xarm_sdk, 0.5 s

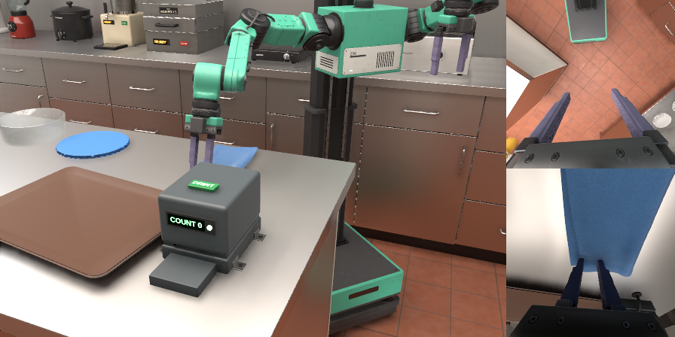R 401 -687 20, 23 -21 -95, 68 73 0, 25. L 450 -3 222, 0 0 -100, 0 100 0, 80. Camera 1379 -964 486, -84 36 -41, 39 92 0
right.set_servo_cartesian([400.7, -686.7, 20.2, 179.8, 18.4, 136.9])
right.set_gripper_position(265)
left.set_servo_cartesian([450.1, -2.6, 222.3, 179.9, 0.0, -179.9])
left.set_gripper_position(850)

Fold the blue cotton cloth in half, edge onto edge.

right.set_servo_cartesian([401.4, -686.6, 19.2, 179.9, 17.8, 136.9])
right.set_gripper_position(103)
left.set_servo_cartesian([450.7, -3.2, 222.0, 179.9, -0.1, -179.9])
